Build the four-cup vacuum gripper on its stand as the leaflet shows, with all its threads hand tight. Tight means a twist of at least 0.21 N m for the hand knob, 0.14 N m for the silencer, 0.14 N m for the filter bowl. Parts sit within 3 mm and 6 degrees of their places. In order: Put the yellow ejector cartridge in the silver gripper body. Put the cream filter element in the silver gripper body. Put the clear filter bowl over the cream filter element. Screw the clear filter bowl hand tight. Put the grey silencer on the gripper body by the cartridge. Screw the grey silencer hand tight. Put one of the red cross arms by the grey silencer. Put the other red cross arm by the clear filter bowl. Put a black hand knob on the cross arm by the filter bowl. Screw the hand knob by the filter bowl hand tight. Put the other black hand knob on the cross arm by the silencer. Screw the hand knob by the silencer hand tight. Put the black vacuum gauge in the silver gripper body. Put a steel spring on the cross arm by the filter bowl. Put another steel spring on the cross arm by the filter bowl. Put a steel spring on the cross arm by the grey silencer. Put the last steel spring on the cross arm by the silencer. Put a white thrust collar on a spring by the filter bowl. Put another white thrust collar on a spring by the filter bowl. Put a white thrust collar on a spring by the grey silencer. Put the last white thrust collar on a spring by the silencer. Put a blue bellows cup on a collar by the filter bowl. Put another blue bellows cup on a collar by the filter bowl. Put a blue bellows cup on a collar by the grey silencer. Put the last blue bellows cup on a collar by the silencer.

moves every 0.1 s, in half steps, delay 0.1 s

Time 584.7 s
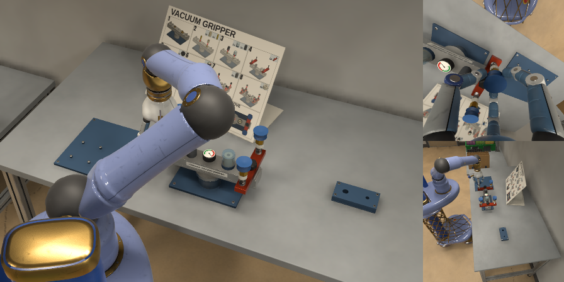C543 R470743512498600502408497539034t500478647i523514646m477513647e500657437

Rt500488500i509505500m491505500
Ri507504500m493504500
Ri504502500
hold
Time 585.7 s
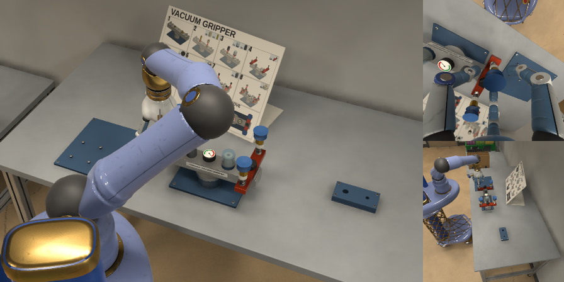C543 R470742512498600502408498539054t500465647i531518647m470518647e500657437

R500468500
R502466499
R500476500
hold
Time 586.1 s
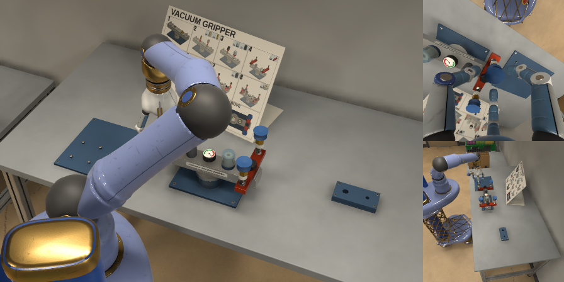C543 R470736512498600502408497539054t500465647i531518647m470518647e498655435

hold
hold
R500490500
R498478499t500499500
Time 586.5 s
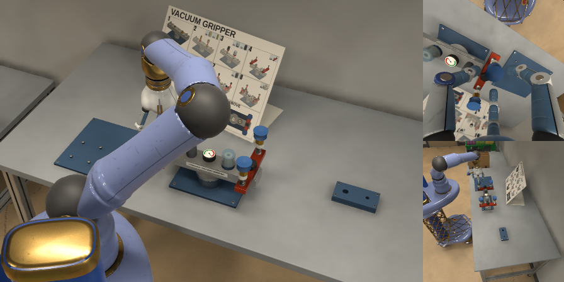C543 R470734512498600502408497539054t500465647i531518647m470518647e498655435

R489462497
R478450496t500497500i502501500m498501500
R457452494t500495500i504502500m496502500
R434460491498500499500t500498500i502501500m498501500e478478509
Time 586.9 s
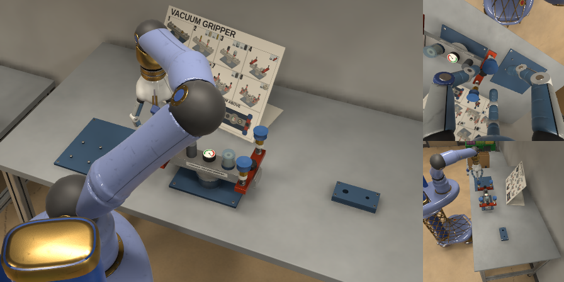C543 R467726511498600502408498539056t500463647i531518647m469518647e496652433

R421472488t500494500i506503500m494503500
R416480486t500498500i502501500m498501500
R414484484t500493500i506504500m493504500
R412484485498500501500t500498500i502501500m498501500
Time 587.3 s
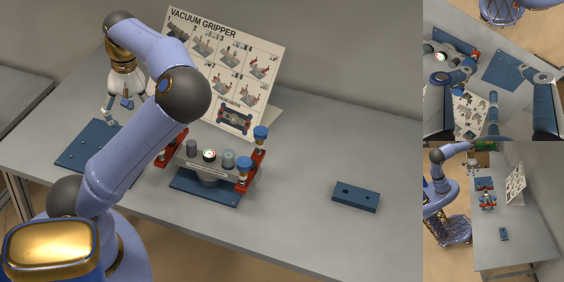C543 R450720509500600502408499539066t500458647i536520647m465520647e490646435

R412484487t500493500i506504500m494504500e466476525
R414484491500498500500t500491500i508505500m492505500e464478527
R422486490500498500500e464480526
R431488492e465482521
